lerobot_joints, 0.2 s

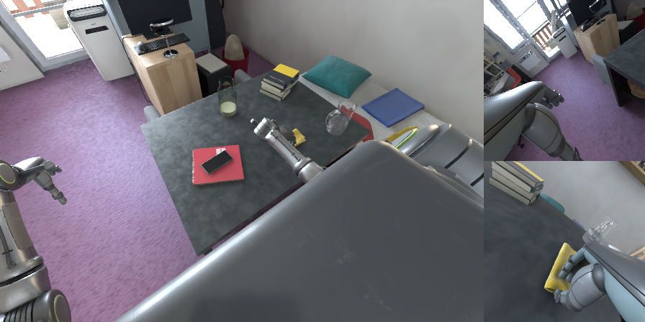R joints 11 23 79 -19 -89 89, 539 -580 780, 0 -9 -100, 1 -100 9, 24, tips 18 35 148, 25 76 150, 5 78 149, -15 77 145, -33 78 130. L joints 30 12 94 8 -87 9, 729 265 982, 0 0 -100, -100 0 0, 114, tips 18 13 147, 25 -124 148, 5 -124 149, -15 -125 145, -33 -123 122. Torso joints 875. Camera 114 -42 1593, 46 -33 -82, -58 -81 0
{"right_j1.pos": 11.3, "right_j2.pos": 23.1, "right_j3.pos": 79.0, "right_j4.pos": -18.9, "right_j5.pos": -89.1, "right_j6.pos": 88.6, "right_grip.pos": 21, "right_thumb_x.pos": 18.2, "right_thumb_y.pos": 35.4, "right_thumb_z.pos": 148.0, "right_index_x.pos": 25.1, "right_index_y.pos": 76.3, "right_index_z.pos": 149.7, "right_middle_x.pos": 5.1, "right_middle_y.pos": 77.7, "right_middle_z.pos": 148.7, "right_ring_x.pos": -14.9, "right_ring_y.pos": 76.9, "right_ring_z.pos": 144.6, "right_little_x.pos": -33.2, "right_little_y.pos": 78.4, "right_little_z.pos": 129.9, "left_j1.pos": 30.5, "left_j2.pos": 11.8, "left_j3.pos": 94.2, "left_j4.pos": 8.3, "left_j5.pos": -86.5, "left_j6.pos": 9.3, "left_grip.pos": 100, "left_thumb_x.pos": 17.9, "left_thumb_y.pos": 12.6, "left_thumb_z.pos": 147.0, "left_index_x.pos": 25.1, "left_index_y.pos": -124.1, "left_index_z.pos": 148.4, "left_middle_x.pos": 4.8, "left_middle_y.pos": -124.5, "left_middle_z.pos": 149.1, "left_ring_x.pos": -15.0, "left_ring_y.pos": -125.3, "left_ring_z.pos": 144.6, "left_little_x.pos": -33.4, "left_little_y.pos": -122.9, "left_little_z.pos": 122.4, "t1.pos": 875.3}

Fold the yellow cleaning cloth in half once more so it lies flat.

{"right_j1.pos": 11.2, "right_j2.pos": 23.1, "right_j3.pos": 78.8, "right_j4.pos": -18.7, "right_j5.pos": -89.0, "right_j6.pos": 88.6, "right_grip.pos": 13, "right_thumb_x.pos": 18.2, "right_thumb_y.pos": 39.3, "right_thumb_z.pos": 148.0, "right_index_x.pos": 25.0, "right_index_y.pos": 70.8, "right_index_z.pos": 148.8, "right_middle_x.pos": 5.1, "right_middle_y.pos": 73.7, "right_middle_z.pos": 148.7, "right_ring_x.pos": -14.9, "right_ring_y.pos": 71.8, "right_ring_z.pos": 144.6, "right_little_x.pos": -33.2, "right_little_y.pos": 73.3, "right_little_z.pos": 129.9, "left_j1.pos": 30.5, "left_j2.pos": 11.8, "left_j3.pos": 94.2, "left_j4.pos": 8.3, "left_j5.pos": -86.6, "left_j6.pos": 9.3, "left_grip.pos": 100, "left_thumb_x.pos": 17.9, "left_thumb_y.pos": 12.6, "left_thumb_z.pos": 147.0, "left_index_x.pos": 25.1, "left_index_y.pos": -124.1, "left_index_z.pos": 148.4, "left_middle_x.pos": 4.8, "left_middle_y.pos": -124.5, "left_middle_z.pos": 149.1, "left_ring_x.pos": -15.0, "left_ring_y.pos": -125.3, "left_ring_z.pos": 144.6, "left_little_x.pos": -33.4, "left_little_y.pos": -122.9, "left_little_z.pos": 122.4, "t1.pos": 875.2}
